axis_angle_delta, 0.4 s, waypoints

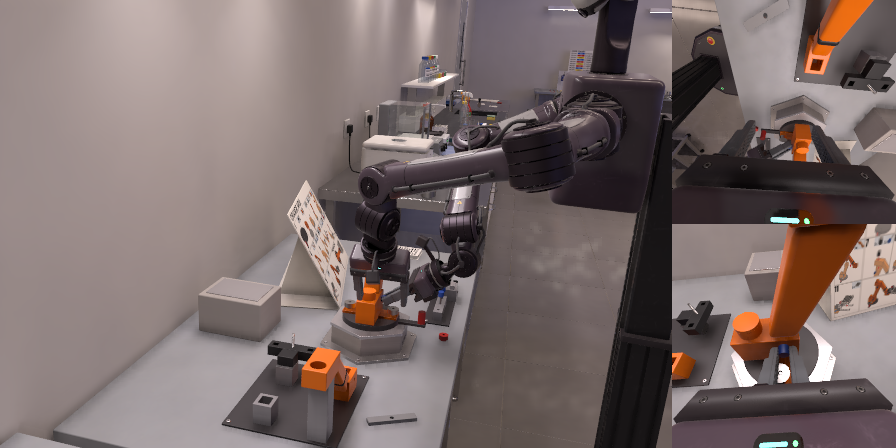R 465 118 919, 82 7 -57, 9 -100 0, 15. L 422 332 1016, 4 -42 -91, 100 9 0, 80. Base. Camera 98 1473 1525, 34 -90 -29, -93 -36 4

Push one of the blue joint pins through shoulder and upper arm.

right position: 0.5 0.0 0.0; rotation: 0.21 -0.64 -0.74 0.7; gripper: 2.9
left position: 0.0 0.0 0.0
base: 0.0 0.0 0.0
